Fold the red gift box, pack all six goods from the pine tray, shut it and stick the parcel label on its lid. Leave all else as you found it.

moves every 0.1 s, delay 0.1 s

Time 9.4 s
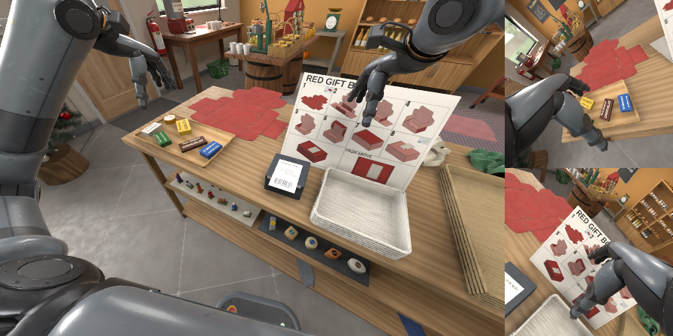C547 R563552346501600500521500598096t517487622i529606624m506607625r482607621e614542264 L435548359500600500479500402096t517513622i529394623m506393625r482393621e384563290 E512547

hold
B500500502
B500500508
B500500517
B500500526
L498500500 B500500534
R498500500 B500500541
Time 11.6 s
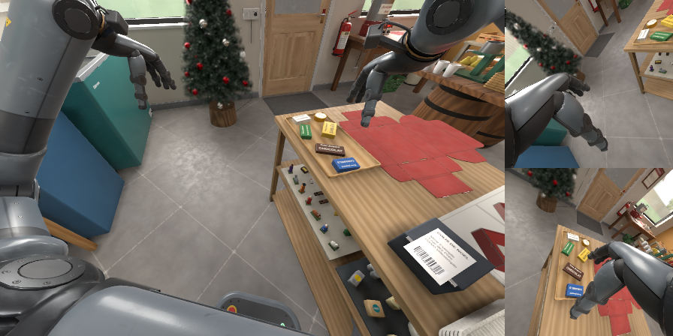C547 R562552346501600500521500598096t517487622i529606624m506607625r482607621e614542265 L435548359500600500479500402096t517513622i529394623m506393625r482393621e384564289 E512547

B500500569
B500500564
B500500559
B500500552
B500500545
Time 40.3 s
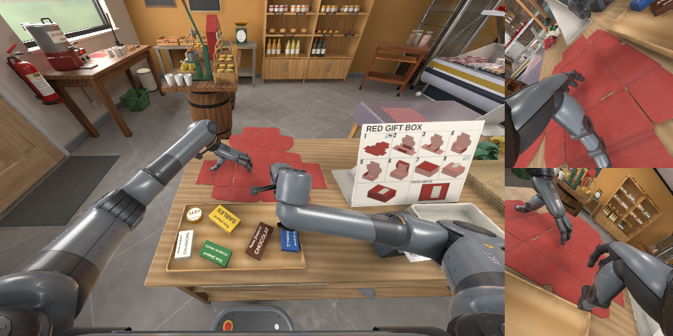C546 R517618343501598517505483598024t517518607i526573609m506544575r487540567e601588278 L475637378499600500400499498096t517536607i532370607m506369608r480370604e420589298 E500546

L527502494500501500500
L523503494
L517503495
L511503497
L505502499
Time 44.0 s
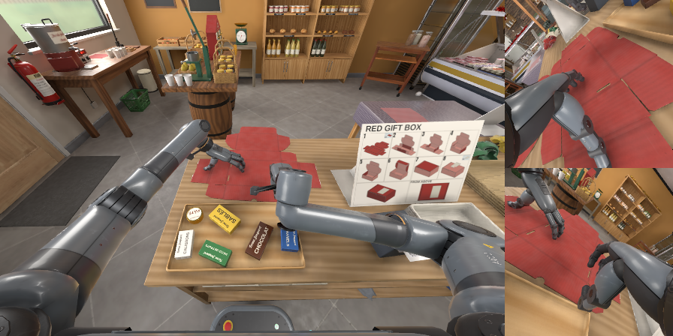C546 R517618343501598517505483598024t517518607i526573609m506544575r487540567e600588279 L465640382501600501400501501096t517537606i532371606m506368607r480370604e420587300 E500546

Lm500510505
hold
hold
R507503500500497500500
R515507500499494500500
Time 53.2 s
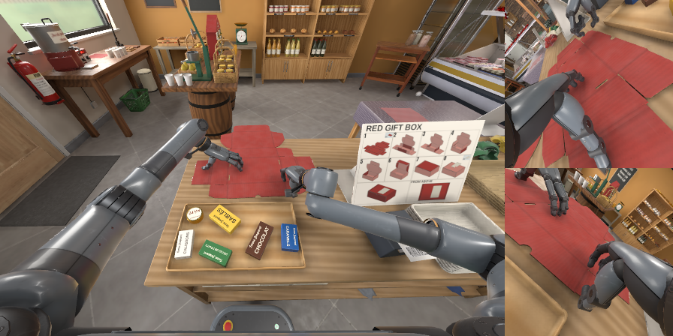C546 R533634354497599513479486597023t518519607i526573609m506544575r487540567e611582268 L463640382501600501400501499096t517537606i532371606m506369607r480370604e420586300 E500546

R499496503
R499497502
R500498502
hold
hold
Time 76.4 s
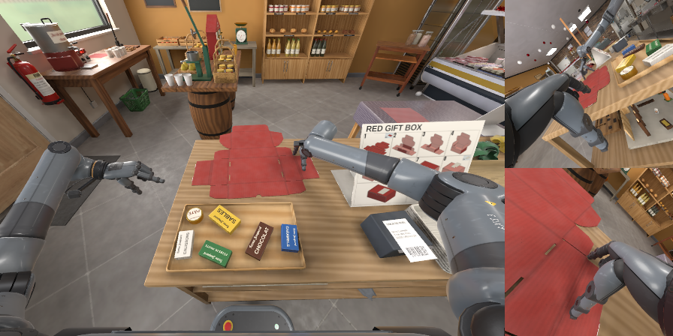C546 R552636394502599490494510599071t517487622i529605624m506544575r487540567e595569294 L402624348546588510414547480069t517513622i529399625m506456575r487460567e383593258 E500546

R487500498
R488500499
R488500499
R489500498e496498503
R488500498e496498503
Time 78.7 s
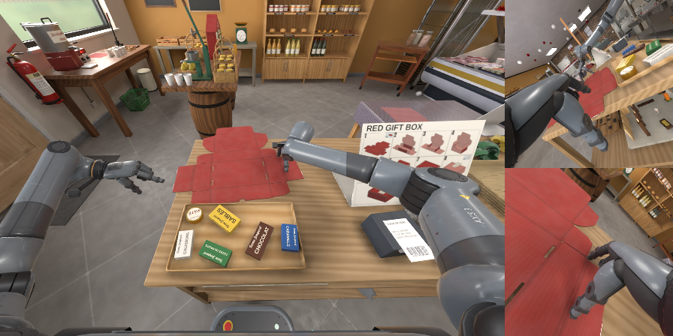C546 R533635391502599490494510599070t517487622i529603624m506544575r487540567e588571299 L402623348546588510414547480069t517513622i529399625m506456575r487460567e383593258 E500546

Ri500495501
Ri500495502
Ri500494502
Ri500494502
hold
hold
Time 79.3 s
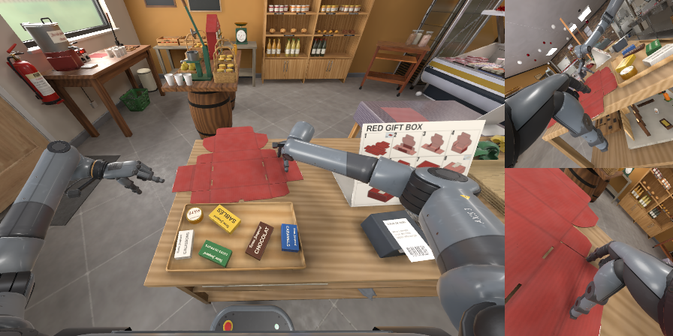C546 R533635391502599490494510599067t517487622i528598626m506544575r487540567e588571299 L402623348546588510414547480069t517513622i529399625m506456575r487460567e383593258 E500546

R499501500i500497500
R495501500i500498500
R491502500i500499500
R487502500
R486502500
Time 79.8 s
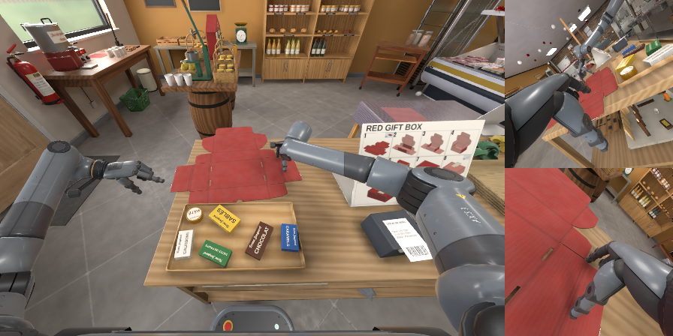C546 R530635392502600490494510599066t517487622i528596626m506544575r487540567e587571299 L401623348546588510414547481069t517513622i529399625m506456575r487460567e383593258 E500546

R487502500i500501500
R487502500
R486502500
R485502500
R485502500
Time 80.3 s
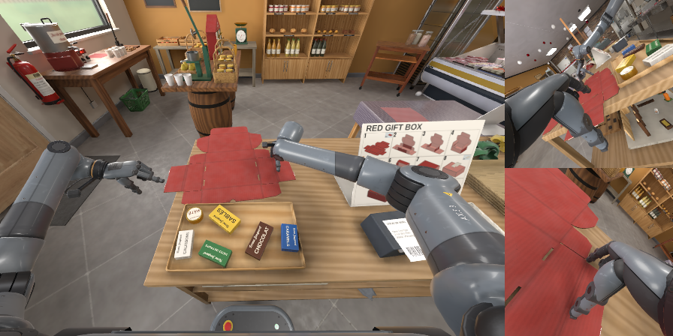C546 R523635392502600490494510599067t517487622i528597626m506544575r487540567e582572301 L401623348546588510414547480069t517513622i529399625m506456575r487460567e383593258 E500546

R485502499i500500499
R486502499i500501499
R486502500e490497505
R486501500
R485501500i500499501
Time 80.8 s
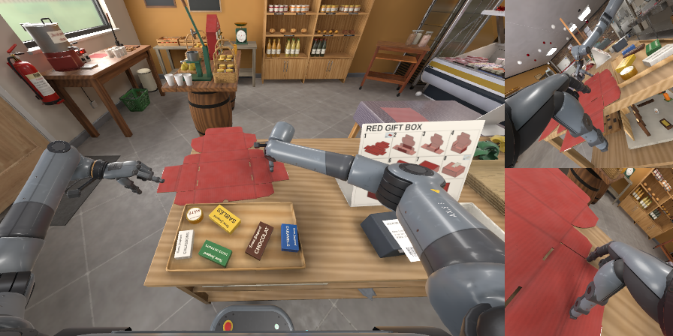C546 R516635392502600490494510599067t517487622i528598625m506544575r487540567e578572304 L401623348546588510414547481069t517513622i529399625m506456575r487460567e383593258 E500546

R485501500i500497501
R487501500
R487501500i500497501
R489501500i500498501
R492501500i500498500
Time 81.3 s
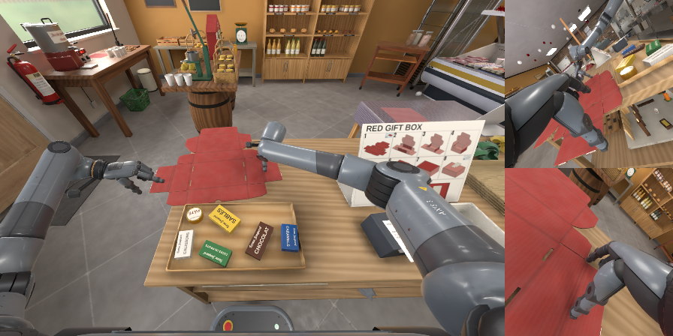C546 R509635392502599490494510599066t517487622i528596626m506544575r487540567e573573305 L402624348546588510414547480069t517513622i529399625m506456575r487460567e383593258 E500546

R496501500
R498501500i500499500
Ri500501500
Ri500500501
Ri500501500
Lt500499500i500498499
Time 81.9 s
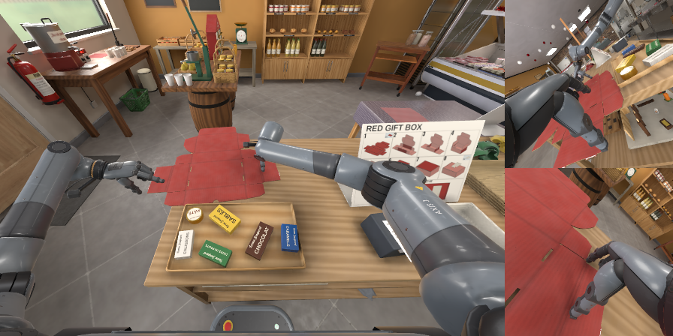C546 R507635392502599490494510599066t517487622i528596626m506544575r487540567e571573306 L402623348546588510414547480069t517513622i529399625m506456575r487460567e383593258 E500546

R501494500i500501499 L501501499t500494502i500504500
R502484500i501504498 L503503497500501499500t500489502i499509500
R496482497500496500500i501509498 L504505495501501498500t499485501i499508499
R486490493501490501500i501511497 L505506494501501498500t500487500
R477496491502485501500i501510497 L506507493501502498500t500490500i500505499
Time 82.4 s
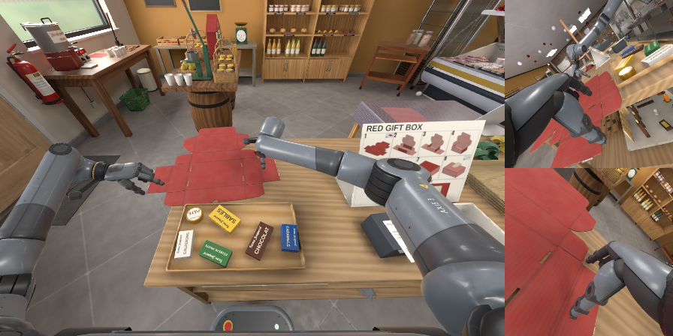C546 R506630391502599490489510599067t517487622i528597626m506544575r487540567e572571306 L403625346548587510415549482050t517500624i527410626m506456575r487460567e383594256 E500546

R474499491502484501500 L506507493501502497500t500499500i500499500
R474500490502484501500 L506507494500501497500t500488500i499512500m500500498r500500498
R476500490502484501500e496497502 L506507494500501497500t500498500i500502500m500499500r500500499
R477499490502484501500 L505507493501502498500t500497500i500503500m500500501r500500501
R476499490502484501500 L505506493501502498500t500495499i499506499m500500501r500500501
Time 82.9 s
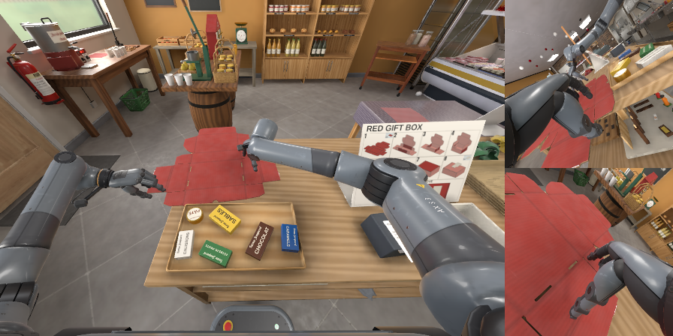C546 R493630386503600494462506592070t517487622i529603625m506544575r487540567e570571306 L406629343552585510417553484035t517489624i527418625m506456574r487460566e385597254 E500546

R475499489502484502500 L506506493500501497500t501480498i498522497m500500497r500500498
R475499489502485502500 L506506494500501497500t499500500i500501500m500500499r500500499
R475499490502485501500 L506506495501502498500t500506500m500500501r500500501
R475500490502484501500 L506507497i501488501
R477502492501484501500 L506509499m500500501r500500501
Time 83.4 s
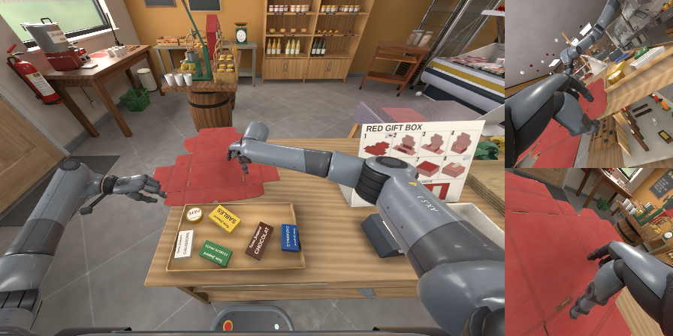C546 R479629381502600499436502577070t517487622i529603624m506544575r487540567e566571307 L409632340556582509419557488029t517485624i526423625m506456574r487460566e386599252 E500546

R478506492501484501500 L507509500
R480508493501485501500 L507509501
R482508494500486500500 L506508501
R484507495500488500500 L505506501
R488505496500491500500 L504505501
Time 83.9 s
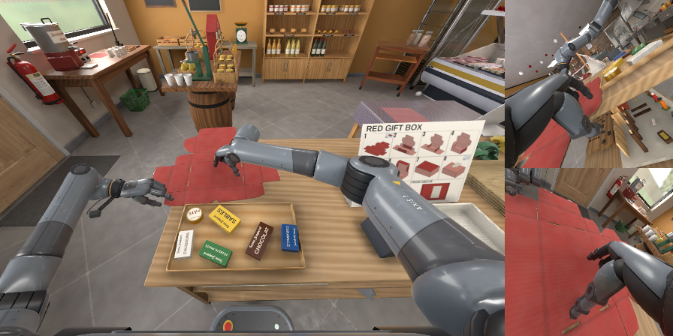C546 R467633376501600501416500555070t517487622i529603624m506544575r487540567e558571309 L413637340556582509419557488035t517489623i527418625m506456575r487460567e388602252 E500546

R494503498500495500500
R498501499 L501501500
hold
hold
hold
R500504500
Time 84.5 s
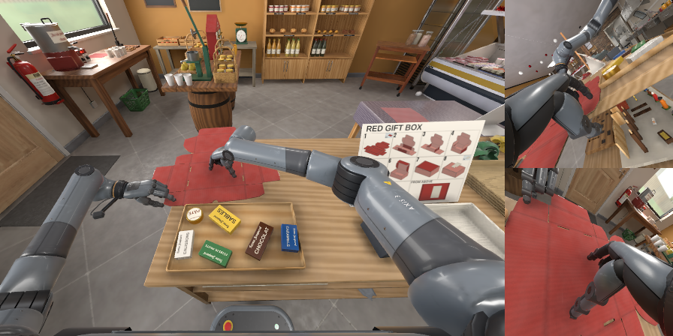C546 R464634375501600501412500547070t517487622i529603624m506544575r487540567e554572309 L414639340556582509419557488035t517489623i527418625m506456575r487460567e388602252 E500546

R500509500
R500511500
R500510500
R501511499
R501512499i500503499
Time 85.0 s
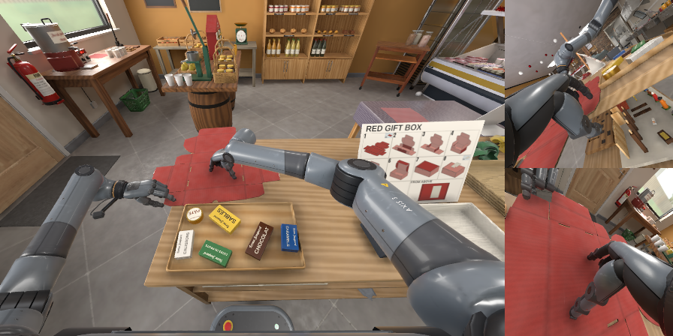C546 R463637376500600502412499547070t517487622i529603624m506544575r487540567e553574309 L414639340556582509419557488035t517489623i527418625m506456575r487460567e388602253 E500546

Rt500501500
Ri500503499
R501511500
Ri500503499
hold
hold
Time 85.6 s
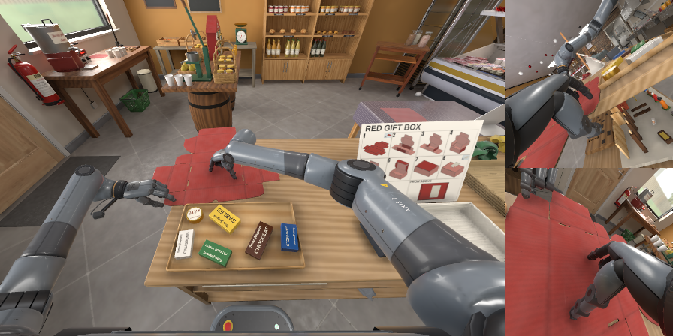C546 R463637376499600502412499547071t517486621i529605624m506544575r487540567e553574309 L414638340556582510419557488035t517489623i527418625m506456575r487460567e388602253 E500546

Rt500502501
hold
hold
Rt500502500i500503499
hold
L501501502
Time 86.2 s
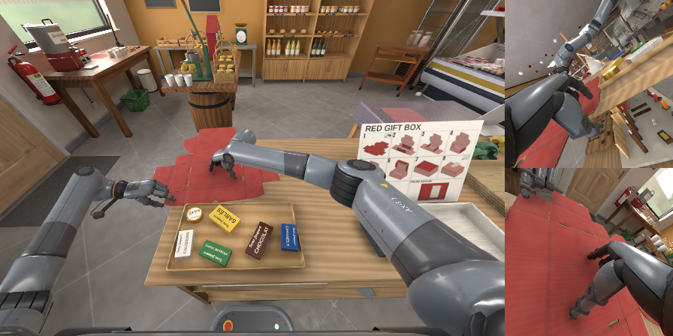C546 R463637376500600502412499547071t517487622i529605624m506544575r487540567e553574309 L414638340556582510419557488035t517489623i527418625m506456575r487460567e388602253 E500546

Ri500503499 L503501502
Rt500503501i500503499 L505501502e498499498
Rt500504501 L507501502e499499498
Rt500505501i500503499 L508501502e501501498
L509501502
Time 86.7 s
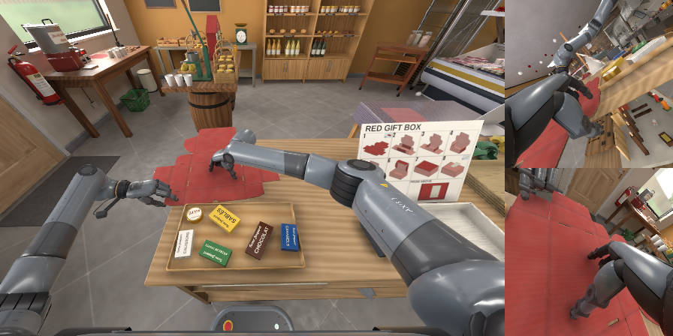C546 R464637376500600502412499547071t517487621i529605624m506544575r487540567e553574309 L417638340556582510419557488035t517489623i527418625m506456575r487460567e388602252 E500546

Rt500505501 L508501502
L507502502
L505499502
L503495502
R499511500 L501493503
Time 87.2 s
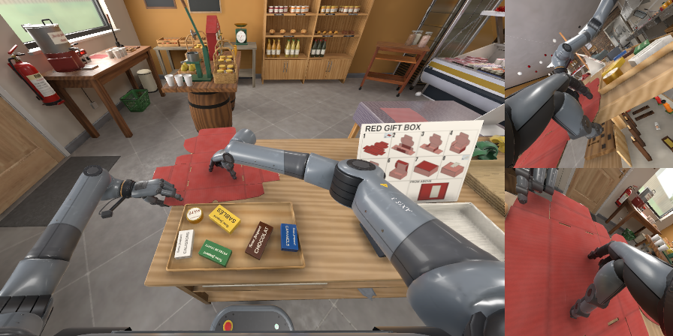C546 R464637376500600501412500547071t517488621i529606623m506544575r487540567e553574309 L421637340556582510419557488037t517490623i527418625m506456575r487460567e388603251 E500546

L500493503
Ri500501500 L500493502t500498501
L500493502
L499495502
L499496502t500497500
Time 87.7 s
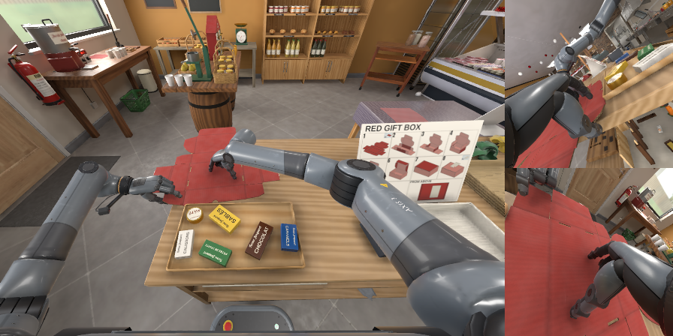C546 R464637376500600501412500547071t517487621i529606623m506544575r487540567e553574309 L421632341556582510419557488036t517490624i527418625m506456575r487460567e387602251 E500546

L499498502
hold
Ri500500499
Ri500499500
hold
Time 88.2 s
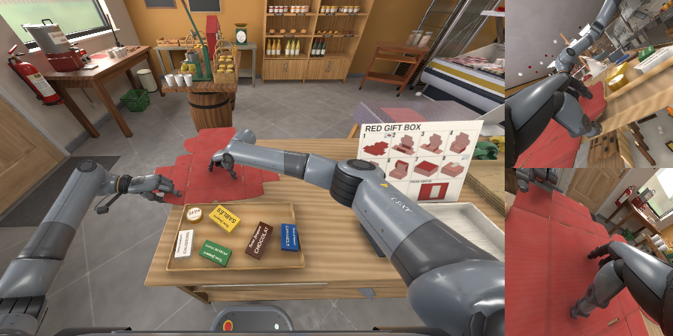C546 R464637376500600501412500547071t517487621i529607623m506544575r487540567e553574309 L421632341556582510419557488035t517488624i527418625m506456575r487460567e387602251 E500546

Rt501505501
hold
Lt499500500
Ri500497501
Ri500495502 Lt499500499
Ri499493502
Ri499492502 L499502503
Ri499491502 L499503504
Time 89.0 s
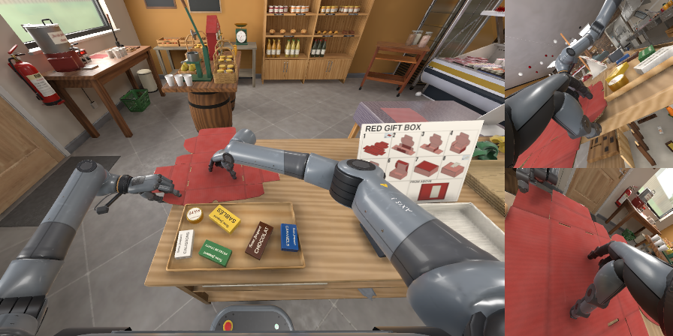C546 R463637376500600501412499547071t517487621i529605623m506544575r487540567e553574309 L421632341556582510419557488035t516489623i527418625m506456575r487460567e387602251 E500546

Ri499490503 L499502503
Ri499489503
Ri499488503 Lt501500501
Ri499487503
Ri499486503
hold
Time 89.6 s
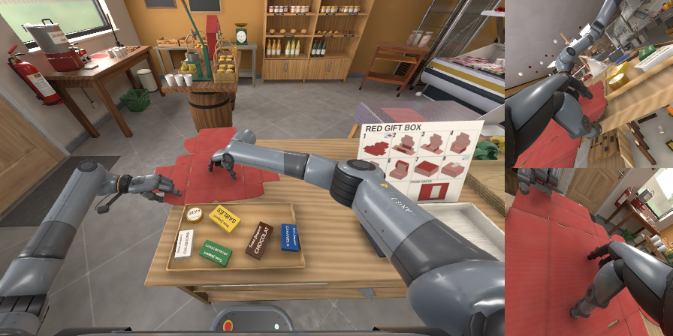C546 R463637376499600502412499547070t517487621i529603624m506544575r487540567e553574309 L421632341556582510419557488036t517490624i527418625m506456575r487460567e388602251 E500546

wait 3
Lt500498500
L501499502
L502497502499500502500
L504495502499500504500
L506493501499500505500
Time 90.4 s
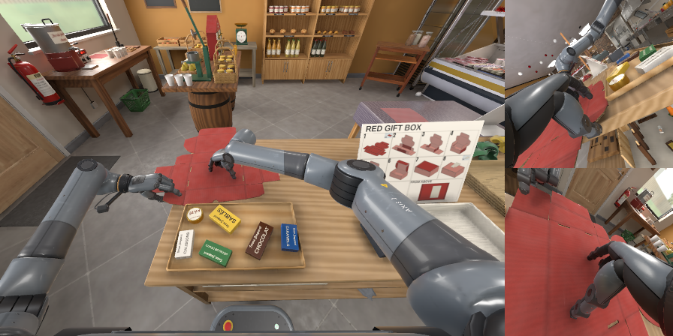C546 R463637376499600502412498547069t517487621i529602624m506544575r487540567e553574309 L421631341555583509418556488036t517490624i527418625m506456575r487460567e387602251 E500546

L506492502499500505500
L506493502499500504500
L506493502499500504500t501498499
L506494503499500504500
L506494503500500504500
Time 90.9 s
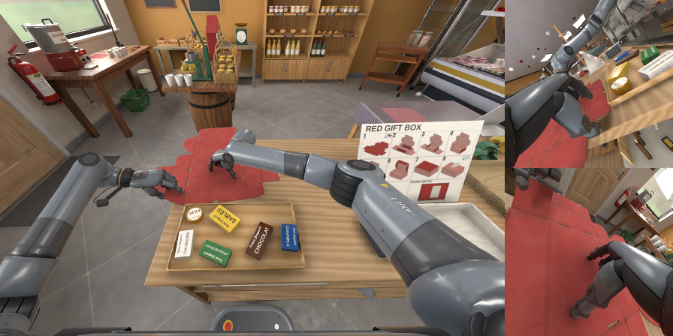C546 R463637376499600502412498547069t517487621i529602624m506544575r487540567e553574309 L424627341548587508413548487035t517489624i527418625m506456575r487460567e385600251 E500546

L506495502500500504500
L505497502499500503500t500499500
L504498502499500502500
Lt500499501
hold
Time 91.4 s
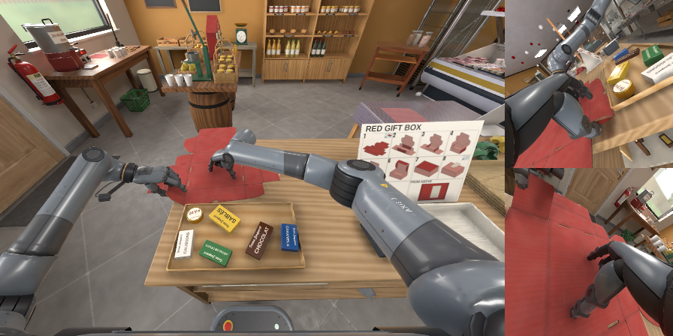C546 R463637376499600502412498547069t517487621i529602624m506544575r487540567e553574309 L427624342542590507411543487035t517489623i527418625m506456575r487460567e384598251 E500546

hold
hold
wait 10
Lt500498499
hold
hold
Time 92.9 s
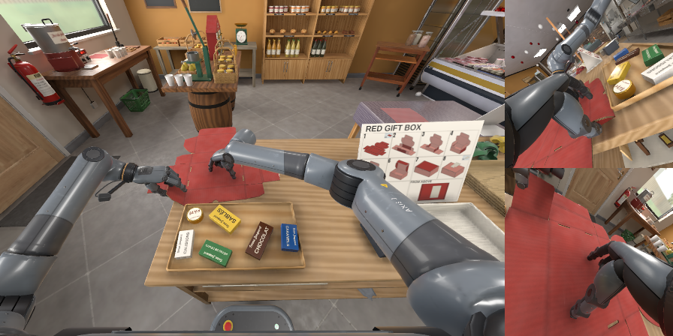C546 R463637376499600502412498547069t517487621i529602624m506544575r487540567e553574309 L427624342542590507410543487035t517489623i527418625m506456575r487460567e384598251 E500546

Lt500499500
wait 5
Lt500500501
hold
hold
hold
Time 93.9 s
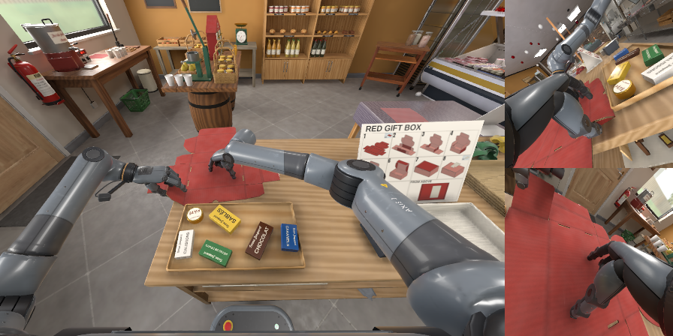C546 R463637376499600502412498547069t517487621i529602624m506544575r487540567e553574309 L427624342542590507410543487036t517490624i527418625m506456575r487460567e384598251 E500546

hold
hold
Lt500498499
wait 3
L501501502499500503500
L503501502499500506500
L504500502499501509500e494490503
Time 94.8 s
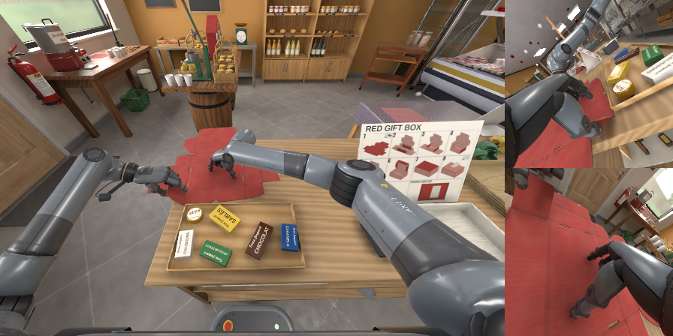C546 R463637376499600502412498547069t517487621i529602624m506544575r487540567e553574309 L427624342540591506410541487035t517489623i527418625m506456575r487460567e384598252 E500546

L505501502498501511500
L505501503498501511500
L505501502498501511500
L504501502498501512500
L504501502499501512500t500499501
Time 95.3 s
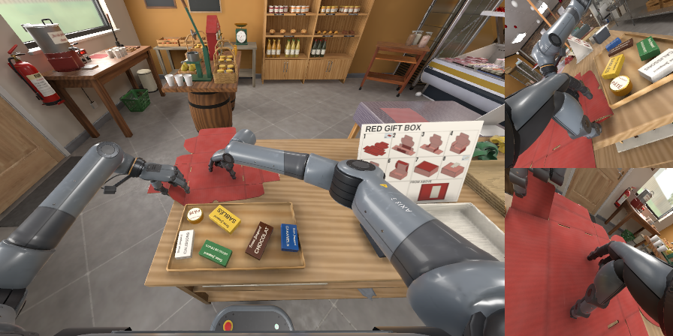C546 R463637376499600502412498547069t517488621i529602624m506544575r487540567e553574309 L429625342522598503403522487035t517489623i527418625m506456575r487460567e382593255 E500546

L504501503499501511500
L504501502499500510500
L503500502499500508500
L502501502499500505500
L500501502
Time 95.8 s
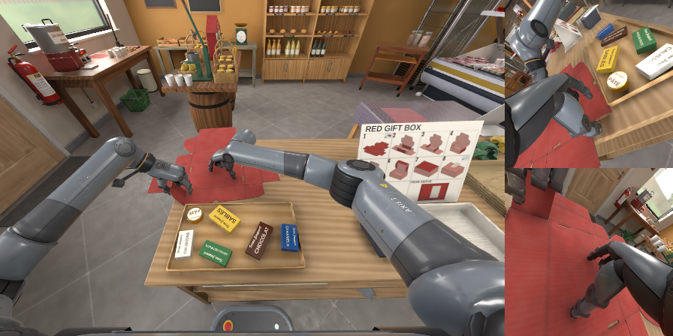C546 R463637376499600502412498547069t517488621i529602624m506544575r487540567e553574309 L431625342502600501401502488035t517489624i527418625m506456575r487460567e380589259 E500546

Lt500500499
hold
hold
Rt502504501
hold
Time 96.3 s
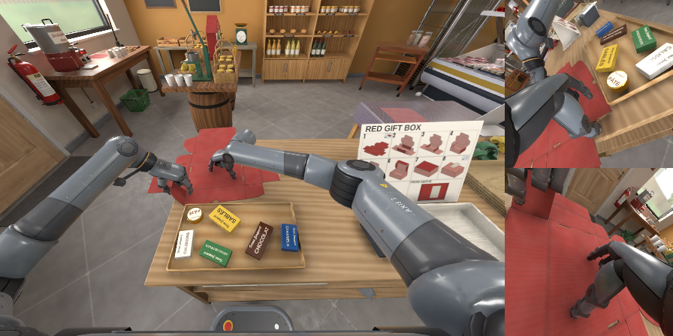C546 R463637376499600502412498547069t517488621i529602624m506544575r487540567e553574309 L431625342501600501401501488036t517489623i527418625m506456575r487460567e380589259 E500546

L501501501
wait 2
Rt501504501
hold
Lt501499501
hold
Li500502500
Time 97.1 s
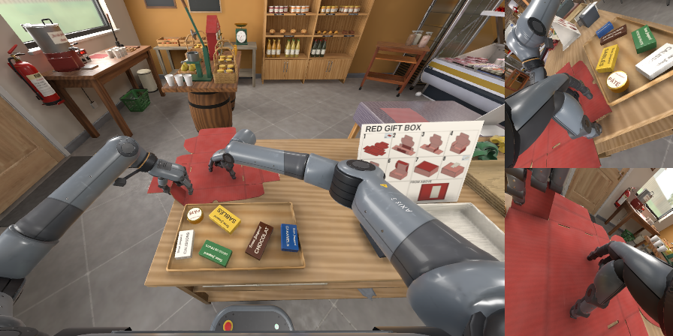C546 R463637376499600502412498547069t517488621i529602624m506544575r487540567e553574309 L431625342501600501401501488036t517490624i527418625m506456575r487460567e380589259 E500546

Lt500501500i500505500
hold
Li500505500
Lt500501500i500505500
Li500505500
Li500505500
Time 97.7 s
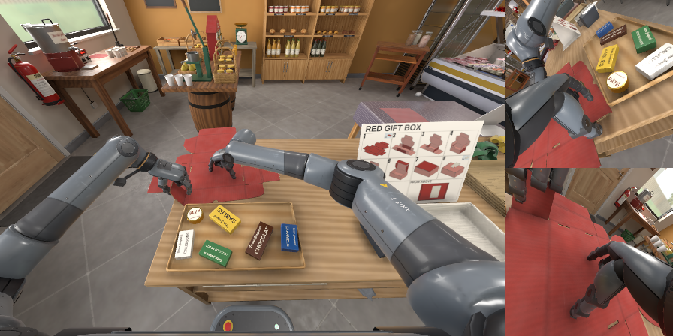C546 R463637376499600502412498547069t517488621i529602624m506544575r487540567e553574309 L431625342501600501401501488034t517491624i526426625m506456575r487460567e380589259 E500546

Li500505500
Li500506500
Li500506500
Li500506500
Li500506500
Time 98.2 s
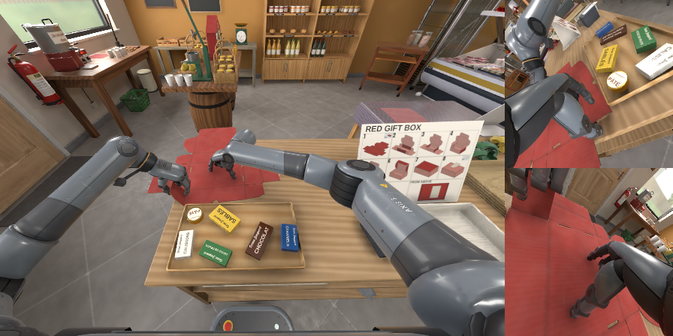C546 R463637376499600502412498547069t517488621i529602624m506544575r487540567e553574309 L431625342501600501401501488031t517492624i525433625m506456575r487460567e380589259 E500546

Li499506500
Li499506500
Li499506500
Li499506500
Li499507500
